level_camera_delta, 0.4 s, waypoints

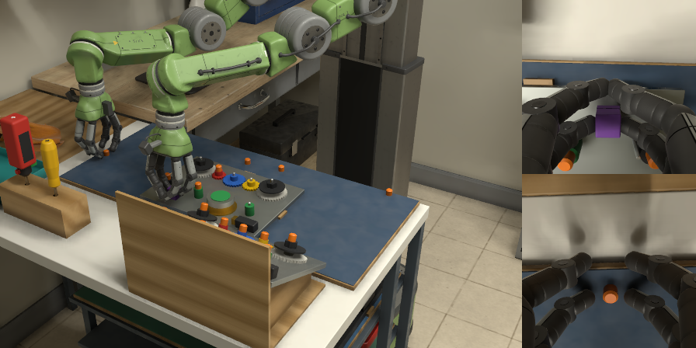R -402 766 1449, 0 100 0, 54 0 84, 27, tips 18 -21 147, 18 21 147, -18 21 147, -18 -21 147. L -202 742 1206, -7 99 -12, -85 0 53, 0, tips 18 5 146, 18 -6 146, -18 -17 146, -18 16 146. Base. Camera 793, 0 50 86, 100 1 0

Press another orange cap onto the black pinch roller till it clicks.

R499501500500500500501t500500500i500500500m500499499r500499500 L500505500t500490495i500515492m500513495r500487495 B500500500
